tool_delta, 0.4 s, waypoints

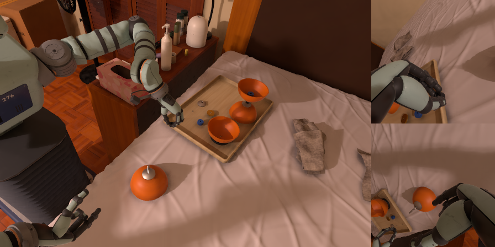R -164 484 188, 52 0 85, 15 98 -10, 45, tips 13 0 105, 13 78 106, 5 37 63. L 1 563 513, 0 100 0, -95 0 32, 9, tips 13 -28 105, 18 -49 105, 4 -50 105. Base. Camera 687, 7 74 67, 100 -9 0

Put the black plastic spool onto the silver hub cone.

R500500499500500500499t500501500i500500500m500500500 L662504490500500514491t501492498i500504498m500503499
